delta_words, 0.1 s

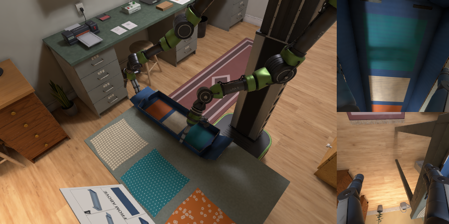R -312 939 997, -6 97 -23, 73 -11 -67, 126, tips 0 -75 145, 12 74 147, -12 74 147. L 75 919 626, -1 100 -1, -69 -1 -73, 126, tips 0 102 127, 12 -104 127, -12 -105 127. Base. Camera 950, -5 77 64, 100 7 0

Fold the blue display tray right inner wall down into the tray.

R right 3 up 10 near 4 tipnear 1 tipright 2t500500501i500500499m500499500 L right 2 down 6 away 1 tipaway 0t500493506i500504503m500504504 B500500500
